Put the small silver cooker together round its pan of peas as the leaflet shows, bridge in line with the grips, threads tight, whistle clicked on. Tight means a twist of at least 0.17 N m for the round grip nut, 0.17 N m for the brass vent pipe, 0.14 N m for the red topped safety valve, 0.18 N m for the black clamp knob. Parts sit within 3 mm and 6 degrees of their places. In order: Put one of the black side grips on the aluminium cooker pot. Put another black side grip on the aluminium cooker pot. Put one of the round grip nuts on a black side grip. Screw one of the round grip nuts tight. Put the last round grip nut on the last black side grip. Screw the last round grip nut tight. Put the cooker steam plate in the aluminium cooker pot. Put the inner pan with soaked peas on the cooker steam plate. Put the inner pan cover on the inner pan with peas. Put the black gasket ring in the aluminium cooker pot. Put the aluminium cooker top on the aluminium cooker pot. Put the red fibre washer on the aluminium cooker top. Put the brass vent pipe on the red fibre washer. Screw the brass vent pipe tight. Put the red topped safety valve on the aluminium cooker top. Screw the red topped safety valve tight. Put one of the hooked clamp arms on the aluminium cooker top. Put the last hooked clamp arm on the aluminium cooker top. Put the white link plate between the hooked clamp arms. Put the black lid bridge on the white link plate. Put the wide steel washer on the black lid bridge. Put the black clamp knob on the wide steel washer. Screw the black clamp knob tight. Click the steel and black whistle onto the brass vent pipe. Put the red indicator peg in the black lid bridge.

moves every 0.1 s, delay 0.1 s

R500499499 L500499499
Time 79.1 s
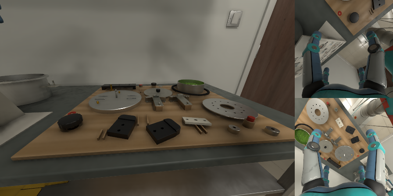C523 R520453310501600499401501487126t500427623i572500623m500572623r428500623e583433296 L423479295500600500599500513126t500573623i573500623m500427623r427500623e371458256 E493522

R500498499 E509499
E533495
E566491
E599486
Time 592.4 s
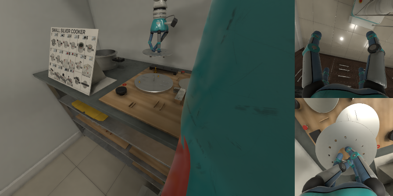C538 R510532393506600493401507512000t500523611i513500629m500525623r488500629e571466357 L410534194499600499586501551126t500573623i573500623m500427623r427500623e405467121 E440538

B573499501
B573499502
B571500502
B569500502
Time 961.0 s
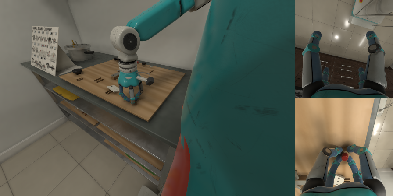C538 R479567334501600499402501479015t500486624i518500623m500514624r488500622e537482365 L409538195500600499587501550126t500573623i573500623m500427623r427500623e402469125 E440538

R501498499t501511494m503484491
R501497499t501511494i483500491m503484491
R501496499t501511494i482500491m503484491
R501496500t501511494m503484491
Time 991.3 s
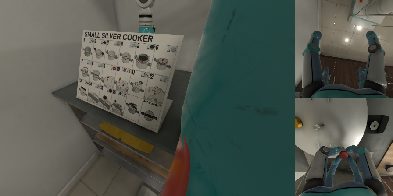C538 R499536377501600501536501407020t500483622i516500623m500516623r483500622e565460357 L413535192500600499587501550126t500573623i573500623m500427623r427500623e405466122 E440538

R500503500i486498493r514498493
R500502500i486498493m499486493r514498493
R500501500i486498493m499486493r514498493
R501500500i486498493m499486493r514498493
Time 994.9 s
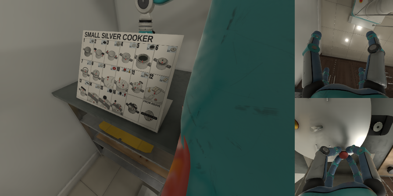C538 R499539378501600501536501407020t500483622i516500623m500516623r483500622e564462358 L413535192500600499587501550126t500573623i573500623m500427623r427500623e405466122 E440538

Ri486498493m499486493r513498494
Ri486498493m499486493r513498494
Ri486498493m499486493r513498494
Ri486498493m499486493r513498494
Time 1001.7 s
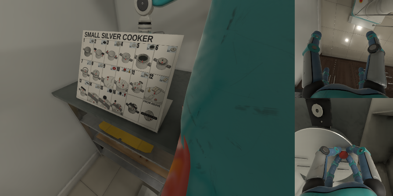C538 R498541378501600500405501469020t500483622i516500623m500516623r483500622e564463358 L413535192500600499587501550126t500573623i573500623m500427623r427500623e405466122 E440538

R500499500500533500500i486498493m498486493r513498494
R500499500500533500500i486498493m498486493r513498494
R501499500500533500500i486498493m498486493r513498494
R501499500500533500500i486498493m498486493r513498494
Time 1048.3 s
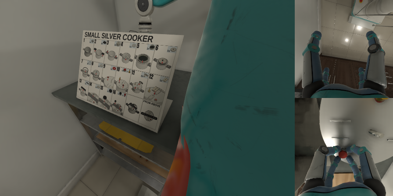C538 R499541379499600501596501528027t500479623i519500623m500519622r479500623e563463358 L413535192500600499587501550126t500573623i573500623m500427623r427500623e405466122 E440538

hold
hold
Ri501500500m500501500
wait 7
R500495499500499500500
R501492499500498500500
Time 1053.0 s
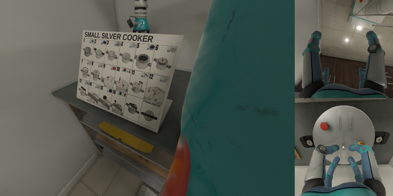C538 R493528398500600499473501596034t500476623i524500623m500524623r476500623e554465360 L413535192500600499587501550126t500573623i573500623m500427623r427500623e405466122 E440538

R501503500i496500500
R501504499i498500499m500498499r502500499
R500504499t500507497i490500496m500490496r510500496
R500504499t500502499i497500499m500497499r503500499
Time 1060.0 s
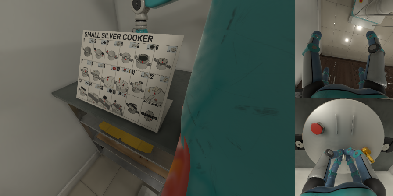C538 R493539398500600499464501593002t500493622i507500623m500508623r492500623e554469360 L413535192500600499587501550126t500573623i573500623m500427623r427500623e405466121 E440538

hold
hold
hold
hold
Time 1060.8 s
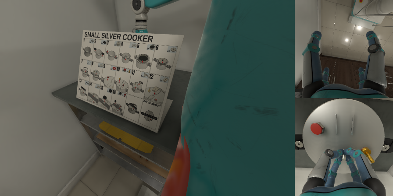C538 R493539398500600499463501593002t500493622i507500623m500508623r492500623e554469360 L413535192500600499587501550126t500573623i573500623m500427623r427500623e405466121 E440538

hold
R501498500
hold
Ri476499482m499476483r525499482
hold
Rt500513492i479499486m499480487r521499486
Rt500511494i483499489m499483490r518499489
Ri483499489m499483490r518499489
Ri482499488m499483489r518499488
Ri482499488m499483489r518499489
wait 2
Rt500506497i491499495m499491495r510499495
Rt500501500i499500500m500499500r501500500
Rt500498500i501500500m500501500r499500500
Rt500497500i502500500m500503500r497500500
Rt500496499i503500499m500503499r496500499
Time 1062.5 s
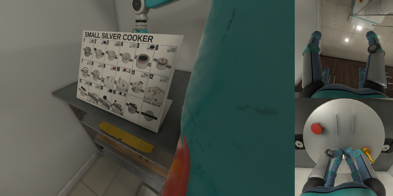C538 R493539398500600499463501593006t500491623i509500624m500510624r490500624e553469360 L413535192500600499587501550126t500573623i573500623m500427623r427500623e405466122 E440538

Rt500492499i508500499m500508499r492500499
R501499499t500492500i509500500m500508500r492500500
hold
Ri504500501
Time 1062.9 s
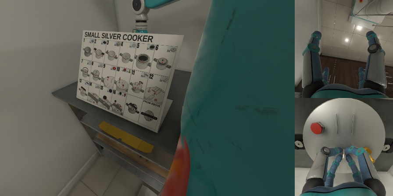C538 R493539398500600499463501593018t500484622i515500623m500515623r485500623e554469360 L413535192500600499587501550126t500573623i573500623m500427623r427500623e405466122 E440538

hold
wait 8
R501495500t500492500i508500500m500508500r492500500
R501491500500499500500t500483500i517500500m500517500r483500500
R501488499t500483500i517500500m500517500r483500500
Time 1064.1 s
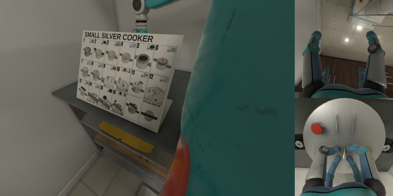C538 R494539398500600499463501593027t500480623i520500623m500520623r480500623e554469360 L413535192500600499587501550126t500573623i573500623m500427623r427500623e405466122 E440538

R502486499500498500500t500489500
R502484500500497500500
R502483500500497500500
R503485498500496500500
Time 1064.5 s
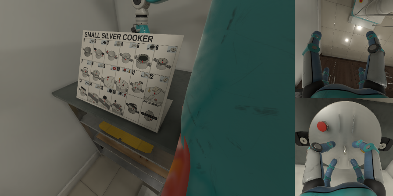C538 R494534398500600499460501592059t500464623i536500624m500536623r464500623e555467360 L413535192500600499587501550126t500573623i573500623m500427623r427500623e405466122 E440538

R504488497500493500500
R506491496500489500500
R508494496500485500500
R509496494500483500500
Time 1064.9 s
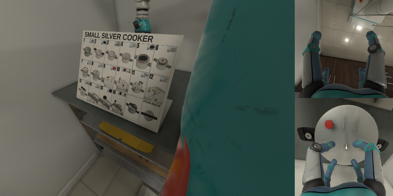C538 R496529397500600499451501587060t500463623i537500624m500537623r463500623e557464360 L413535192500600499587501550126t500573623i573500623m500427623r427500623e405466122 E440538

R510496492500482500500
R510497492500482500500
R510497492500482500500
R509497492499482500500
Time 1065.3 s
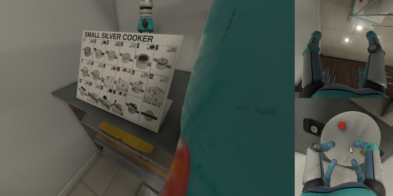C538 R499528394500600499430501571060t500463623i537500624m500537623r463500623e562462358 L413535192500600499587501550126t500573623i573500623m500427623r427500623e405466122 E440538

R510497492499483500500
R510498492500483500500
R510497492500482500500
R510497493500482500500
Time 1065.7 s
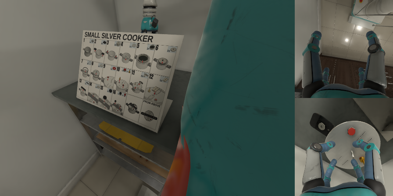C538 R503528391501600499413501550060t500463623i537500624m500537623r463500623e566459357 L413535192500600499587501550126t500573623i573500623m500427623r427500623e405466122 E440538

R509497494500483500500
R508497494500485500500
R508497495500487500500
R507497496500491500500
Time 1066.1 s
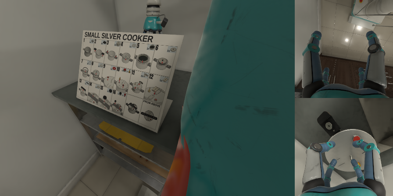C538 R507527388501600499404501526060t500463623i537500624m500537623r463500623e570456355 L413535192500600499587501550126t500573623i573500623m500427623r427500623e405466122 E440538

R505498497500494500500
R503499498
R501499499500499500500
hold
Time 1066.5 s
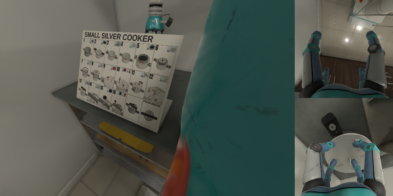C538 R509527387501600499401501516060t500463623i537500624m500537623r463500623e571455354 L413535192500600499587501550126t500573623i573500623m500427623r427500623e405466122 E440538

hold
B498500500
B493500500
B486500501
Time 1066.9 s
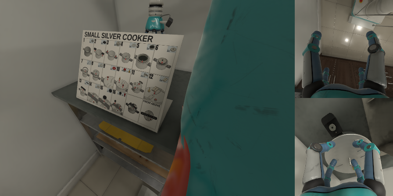C538 R509527386501600499401501516060t500463623i537500624m500537623r463500623e572455354 L413535192500600499587501550126t500573623i573500623m500427623r427500623e405466121 E440538

B478500499
B471501497
B464501495
B457501496
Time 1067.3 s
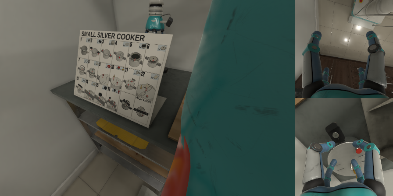C538 R510528387501600499401501515060t500463623i537500624m500537623r463500623e572456356 L416536191500600499586501550126t500573623i573500623m500427623r427500623e407467122 E440538

B451502497
R502498499 B445502498
B440502499
B436502500
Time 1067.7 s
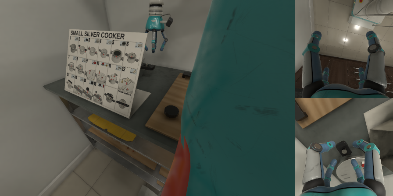C539 R509527386501600499401501515060t500463623i537500624m500537623r463500623e570454356 L416535190500600499586501551126t500573623i573500623m500427623r427500623e406466121 E440538

B433502501
B431501503
B429501504
B428501505
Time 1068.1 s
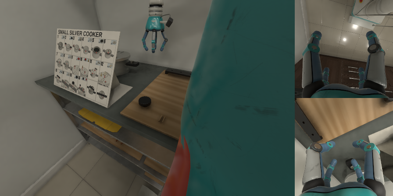C538 R512528389501600499401501515060t500463623i537500624m500537623r463500623e571455359 L417536193500600499586501550126t500573623i573500623m500427623r427500623e406467125 E440538

B429501506
B430500507
B432500508
B435500506
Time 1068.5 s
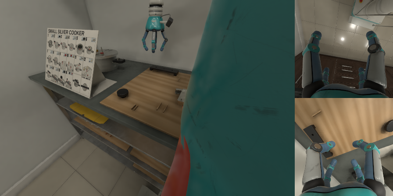C539 R514527385501600499401501516060t500463623i537500624m500537623r463500623e574454354 L419535190500600499587501550126t500573623i573500623m500427623r427500623e407466122 E440538

B438500505
B442500505
B448500505
B454500505
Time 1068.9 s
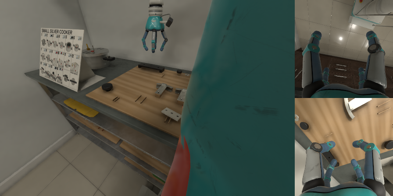C538 R510528387501600500401501515060t500463623i537500624m500537623r463500623e571456357 L416536192499600499586501550126t500573623i573500623m500427623r427500623e406468123 E440538

B460500505
L500499500 B467500504
B474500504
B482500504
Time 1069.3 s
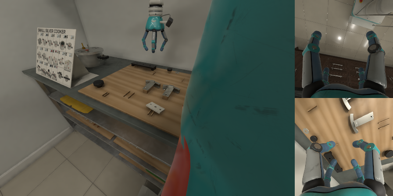C538 R512526386501600500401501516060t500463623i537500624m500537623r463500623e574454354 L416535192499600499587501550126t500573623i573500623m500427623r427500623e407466122 E440538

B490500503
hold
hold
hold
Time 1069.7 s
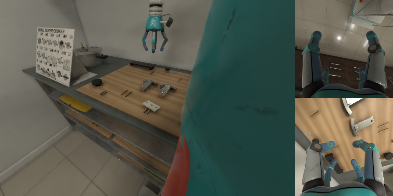C538 R509527386501600499401501516060t500463623i537500624m500537623r463500623e571455354 L413535191500600499587501550126t500573623i573500623m500427623r427500623e404466121 E440538

hold
hold
hold
R500499500 L500499500
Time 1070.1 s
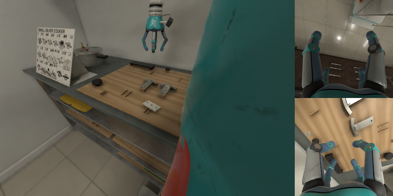C538 R509527386501600499401501516060t500463623i537500624m500537623r463500623e571455354 L413535191500600499587501550126t500573623i573500623m500427623r427500623e404466121 E440538

hold
hold
hold
hold
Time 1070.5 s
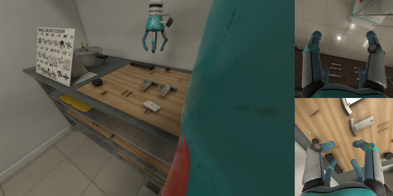C538 R509527386501600499401501516060t500463623i537500624m500537623r463500623e571455354 L413535191500600499587501550126t500573623i573500623m500427623r427500623e404466121 E440538

R500503495500503500500t500502500i498500500m500498500r502500500
R499508490500505500500t500510500i489500500m500490500r511500500
R497514486500508500500t500503500i494500499m500495499r505500499
R495517483500511500500t500509498i485500496m500486496r514500496
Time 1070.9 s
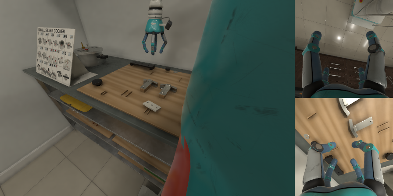C538 R509530383501600499402501521051t500468623i532500624m500533623r468500624e572455354 L413535191500600499587501550126t500573623i573500623m500427623r427500623e404466121 E440538

R495519481500512500500t500505500i495500500m500495500r505500500
R495519480500512500500
R496520481500511500500t500502500i497500500m500498500r502500500
R496522484500510501500t500510496i485500494m500486494r515500494
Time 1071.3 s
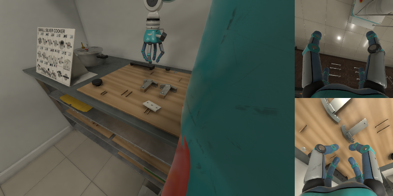C538 R506539375501600499408501538039t500474623i525500623m500526623r474500623e571458355 L413535191500600499587501550126t500573623i573500623m500427623r427500623e404466121 E440538

R496523487500509501500t500500501i501500500m500500501r499500500
R497522490500508500500t500498501m500503502r496500502
R498519493500505500500r492500503
R499513495500503500500
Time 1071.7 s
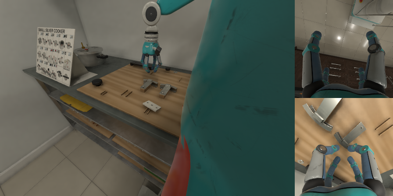C538 R504550370501600499413501550035t500476623i523500622m500524623r476500622e569464356 L413535191500600499587501550126t500573623i573500623m500427623r427500623e404466121 E440538

R499506498500502500500
R500501499
hold
hold
hold
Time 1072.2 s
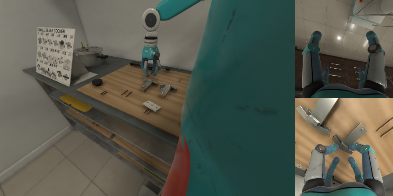C538 R504553369501600499414501552038t500474623i526500623m500525623r474500623e568466356 L413535191500600499587501550126t500573623i573500623m500427623r427500623e405466121 E440538

R500499500
R501500500
R501502499
R501504499
